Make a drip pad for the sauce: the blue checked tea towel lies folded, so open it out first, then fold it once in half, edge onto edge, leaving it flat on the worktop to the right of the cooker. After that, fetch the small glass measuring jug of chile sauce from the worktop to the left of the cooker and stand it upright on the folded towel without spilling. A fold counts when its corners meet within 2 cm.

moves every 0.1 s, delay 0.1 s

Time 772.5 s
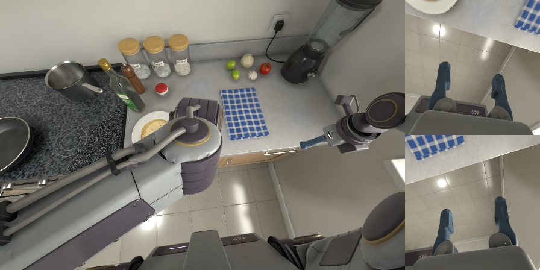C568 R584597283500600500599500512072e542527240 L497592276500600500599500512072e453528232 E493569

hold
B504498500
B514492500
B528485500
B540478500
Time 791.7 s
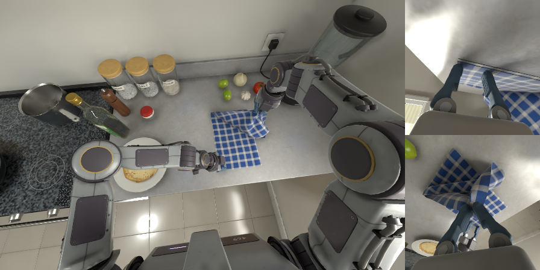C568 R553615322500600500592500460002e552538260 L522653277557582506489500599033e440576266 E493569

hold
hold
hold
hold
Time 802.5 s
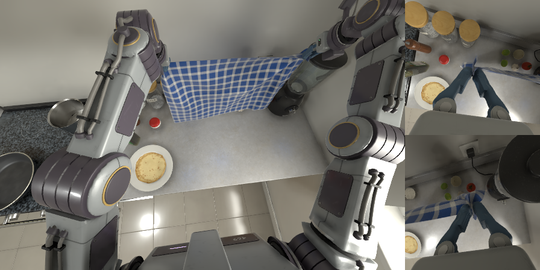C568 R588584359494588547599500512003e576561273 L465584344494588546599500512002e458550255 E493569

hold
hold
R500501500 L500501500
R501505497500500499500 L500505496
R501510492 L500511491
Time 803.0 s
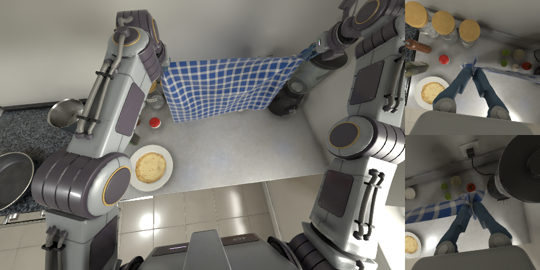C568 R588584359494588547599500513003e576561273 L465584344494588546599500512002e458550255 E493569

R502520480 L502519480
R504528468 L504527469
R507534456 L505533457
R508537449499501501500 L506537450499500500500
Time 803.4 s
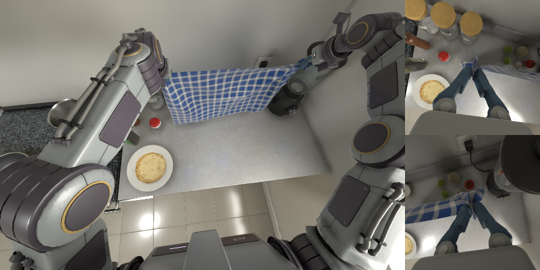C568 R589593351495588547599499513003e573545264 L466593335494588547599500512002e455540248 E493569

R508539447 L506541448
R508543448498501500500 L506544449498500500500
R507546450497501500500 L506547451497500499500
R506548452497500500500e488495498 L505548452496500499500
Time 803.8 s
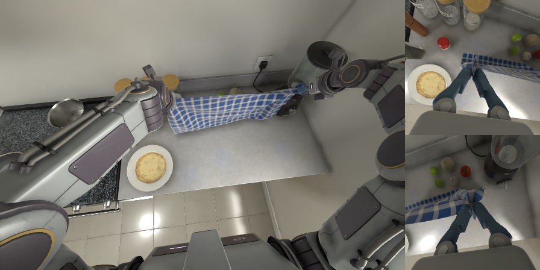C568 R591605335495588547599500512003e568538259 L467605320494588547599500512002e452534241 E493569

R506549453496500500500 L505549453
R506549454496500499500 L505549453496500500500
R506549454 L505549454496500500500
R506549454497500499500 L505549454
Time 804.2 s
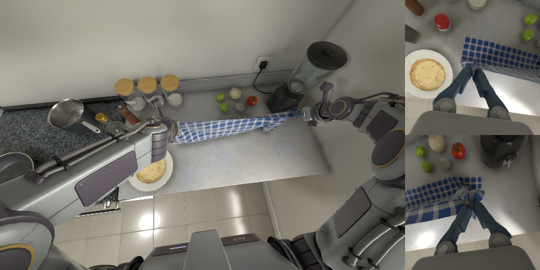C568 R593622319495590544599500512003e565537258 L469622304495590544599500512002e450532240 E493569

R506549454497500500500 L505549454497500499500
R506549454496500500500 L505549454497500499500
R506549455496500499500 L505549454496500500500
R505549455496500499500 L505549454496500500500e516524522
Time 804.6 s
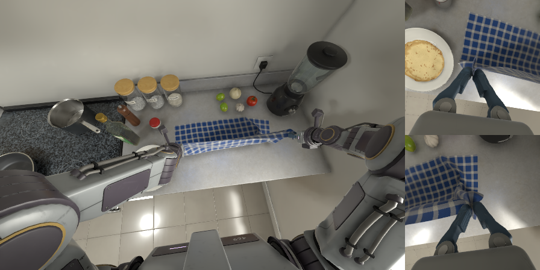C568 R596641302495591540599500512003e569542262 L471641287495591540599500512002e454537245 E493569

R505549455 L505549454496500500500e510532528
R505549454497500500500 L505550454496500499500e503542534
R506549455497500499500 L505549455e500552537
R506548456496500499500 L505548456497500500500e500560536
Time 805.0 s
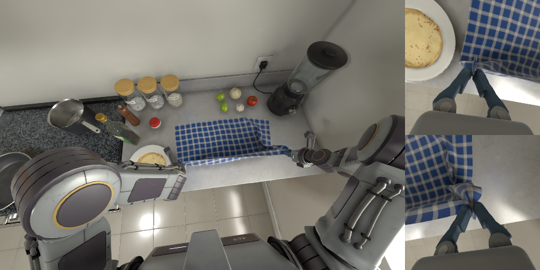C568 R597656289495593538599500512003e575548266 L473656274495593537599500512002e457545252 E493569

R505545458 L505545458497500500500e504563530
R505541460 L505541461e508563522
R505535465498501500500 L505535465e509559515
R504530470 L504530470e506556510
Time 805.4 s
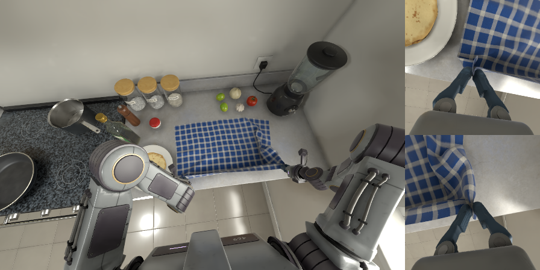C568 R599671275496594535599500513003e586562269 L475671260496594534599500512002e458566263 E493569

R503522478 L503522477e503544505
R502515485500500500530 L502515484500500500530e503531502
R501508491 L501508491
L500504496
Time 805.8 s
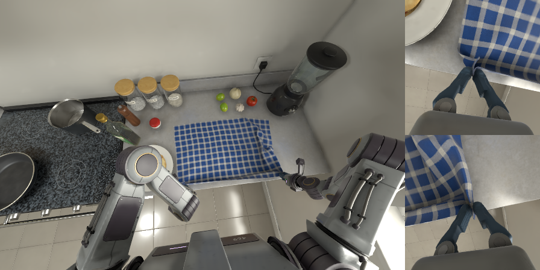C568 R600679267496594534599500512003e594571267 L476678252496594534599500512002e460582266 E493569

R500501499
hold
hold
hold
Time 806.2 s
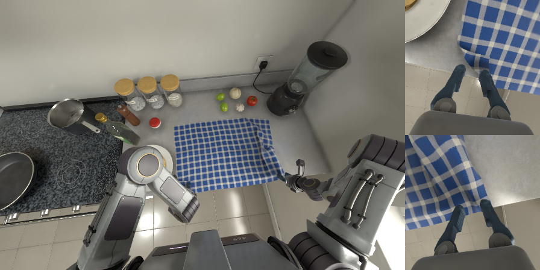C568 R600679267496594534599500512031e594572267 L476679252496594534599500512029e460584266 E493569

hold
R500499500 L500499500
R500496499 L500496499e497500501
R500491498 L500491499e494498501
R500483498497500500500 L500483498497500499500
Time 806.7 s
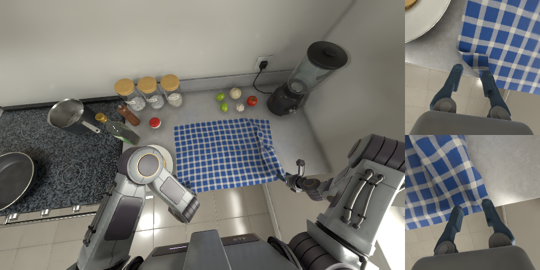C568 R600678267496594534599500512033e594571267 L476678251496594534599500512032e459584266 E493569

R500476499495500500500 L500477499495500499500
R499472501491500499500 L500472501491500499500
R500472503488500498500 L500472503488500499500
R500477504488500498500 L500477504488500499500
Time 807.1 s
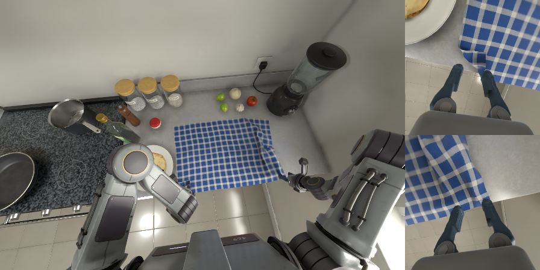C568 R600672266496595529599500512033e589565268 L476672251497596529599500512032e454578266 E493569

R500483504490500499500 L500483503490500499500
R501490501 L501490502
hold
hold
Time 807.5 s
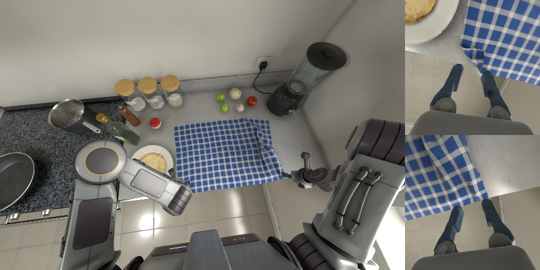C568 R600665267497598518599500512033e579557270 L476665252497598517599500512032e444571265 E493569

hold
hold
R500500503499503500500 L501502502499498499495
R501499505498506500500 L503504505498494499489
R502498510497511500500 L507507510497489498500
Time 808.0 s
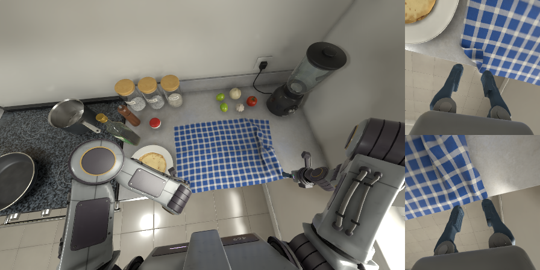C568 R600665268498599517599501511033e579557270 L476665253498599516599500513032e443571265 E493569

R503497514496516500500 L511509514496484498486
R504497517495520501500 L514511517495480498500
R504497519494522501500 L515512519494478497495
R504497519493523501500 L515513520494478497500
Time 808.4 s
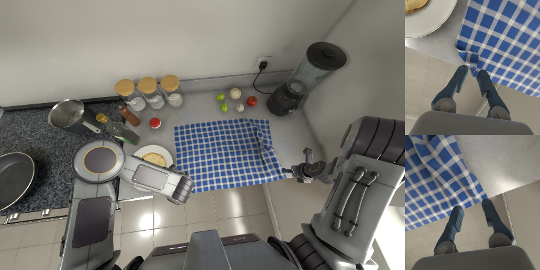C568 R601665271500599513600501495033e576556270 L479668256497599512596499529016e443573266 E493569

R504497520493523501500e490500502 L515513520494478497497e499518502
R504497519494522501500 L515514519495478497500
R504497517494520501500 L514516517495479497500
R503497514495516501500 L509520511496483498500
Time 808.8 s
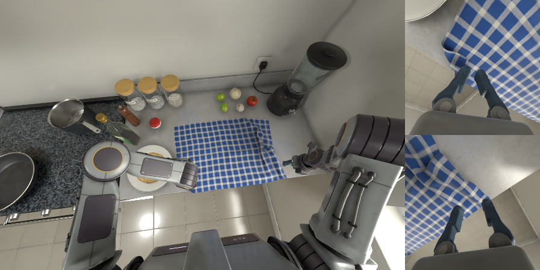C568 R602663278501600505595501468033e573555271 L484672263498600504585499553008e443579267 E493569

R502498510497512501500 L503524505497488498500
R501499505498507500500 L496525494
R500500502 L488522485
L481515476
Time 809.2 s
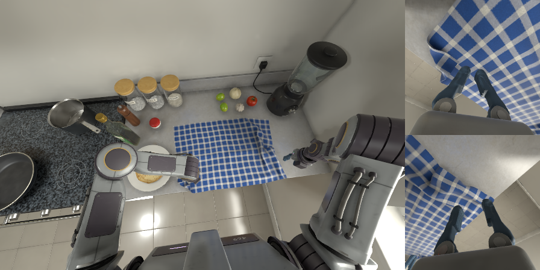C568 R603662282500600500589500454033e573555271 L486680265500600500575500566008e444585267 E493569

L476508471
L474503467
L473500466
L473499466
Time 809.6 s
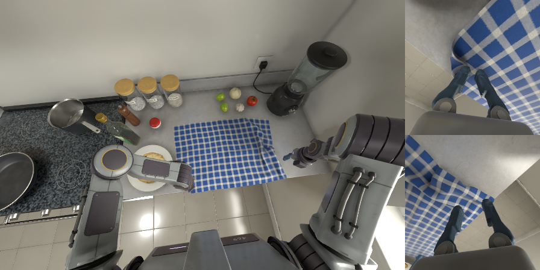C568 R603662282500600500588500453033e573555271 L479684257500600500575500566008e439588267 E493569

L474497467
L477489472500499501500
R500500501500501500500 L481479479500498501504e484488497
R500500505500505500500e501500500 L486471493499495501500e484478496
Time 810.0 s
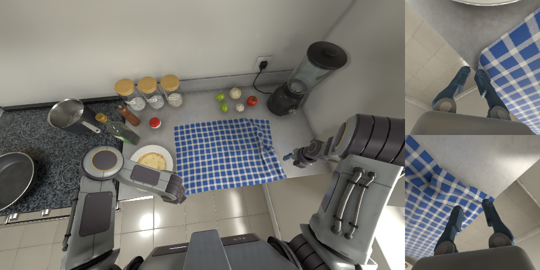C568 R603662282500600500588500453033e573555271 L470682245501600500575499567008e432588266 E493569

R500500509501509500500e501501499 L491468507499491500508
R500500514501515500500 L494474522500486500500
R501499519500519500500 L495481533500481500503
R501499522500522500500 L496487541500478500500
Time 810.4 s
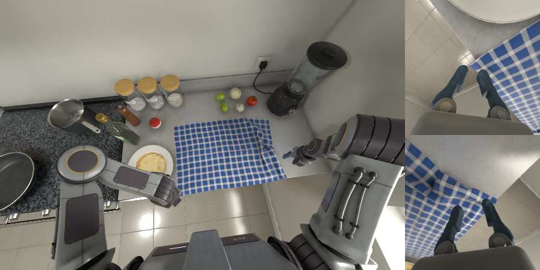C568 R603662284500600500584500445033e573556271 L466673246500600500568500573017e427579264 E493569

R501500523500523500500 L497490544500476500504
R501500523500524500500 L497491544500476500500
R501500523500524500500 L496491544500476500504
R501500523500524500500 L496491544500476500500
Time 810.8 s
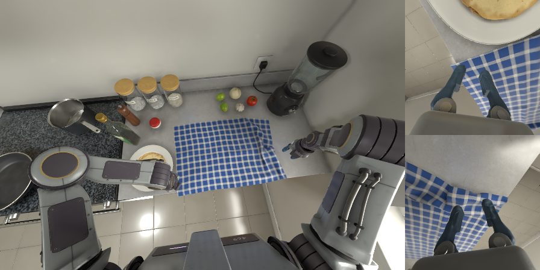C568 R603662292500600500566500425033e575557271 L465669260500600500546500589023e422575262 E493569

R500500523501524500500 L496491544500476500503
R500500523501524500500 L496491544500476500500
R501500522501523500500 L496491543500477500500
R501500522500522500500 L496491542501478500500
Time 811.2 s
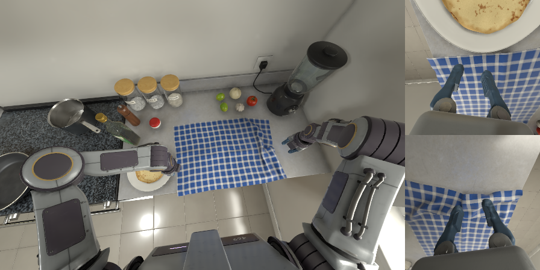C568 R603662300500600500542500409033e578559271 L463666275500600499519501598030e422573261 E493569

R501500520500521500500 L497492539501479500500e506503503
R500499517500517500500 L498493532501483500500
R500499512501513500500 L498495523500487500503
R500500507
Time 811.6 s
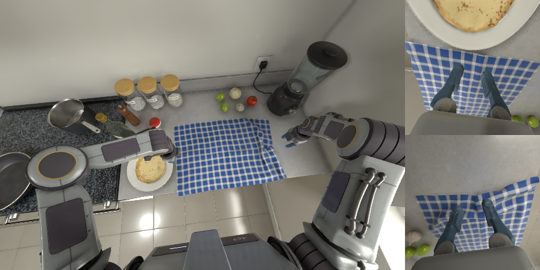C568 R604662307500600499517500401033e580562271 L462662289501600500493500600030e425573262 E493569

L500499505
hold
hold
hold
